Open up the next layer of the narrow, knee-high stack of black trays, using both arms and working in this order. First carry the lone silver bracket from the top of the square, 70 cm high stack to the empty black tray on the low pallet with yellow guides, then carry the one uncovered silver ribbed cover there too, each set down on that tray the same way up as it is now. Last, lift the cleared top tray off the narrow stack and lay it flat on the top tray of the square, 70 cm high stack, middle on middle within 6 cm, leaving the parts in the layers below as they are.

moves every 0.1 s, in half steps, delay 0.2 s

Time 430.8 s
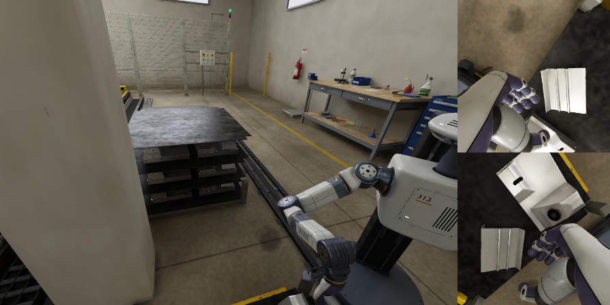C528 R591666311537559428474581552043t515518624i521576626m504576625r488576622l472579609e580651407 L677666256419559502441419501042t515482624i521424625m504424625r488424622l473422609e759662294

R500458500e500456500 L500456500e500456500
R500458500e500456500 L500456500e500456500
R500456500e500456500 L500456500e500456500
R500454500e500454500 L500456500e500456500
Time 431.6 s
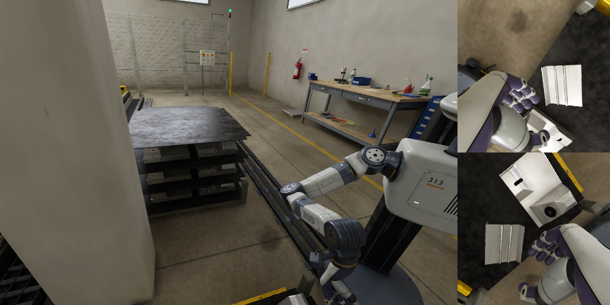C528 R591648311537559428474581552043t515518624i521576626m504576625r488576622l472579609e580632407 L677648256419559502441419501042t515482624i521424625m504424625r488424622l473422609e759643294

R500458500e500458500 L500458500e501458502
R500456500e500456500 L500456500e500456500
R500454500e500456500 L500454500e500456500
R500456500e500456500 L500456500e500456500
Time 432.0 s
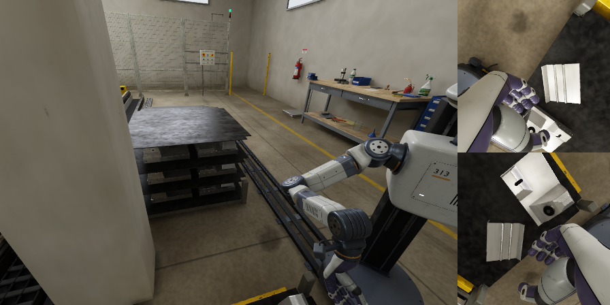C528 R591639311537559428474581552043t515518624i521576626m504576625r488576622l472579609e580624407 L677640256419559502441419501042t515482624i521424625m504424625r488424622l473422609e759635294

R500458500e500456500 L500458500e500456500
R500462500e501458502 L500462500e502458501
R500466500e501460504 L500466500e503460503
R500476500e502470501 L500476500e503470503
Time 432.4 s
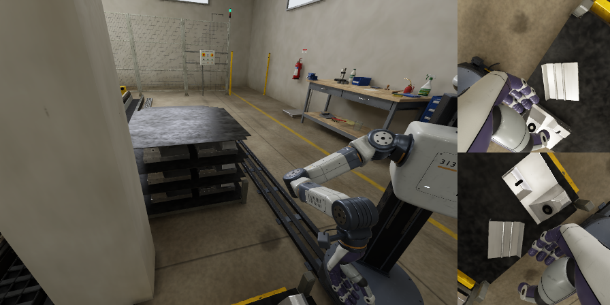C528 R591630311537559428473581552043t515518624i521576626m504576625r488576622l472579609e580615407 L677631256419559502441419501042t515482624i521424625m504424625r488424622l473422609e759626294

R500484500e501480502 L500482500e501480502
R500492500 Le500492500
hold
hold
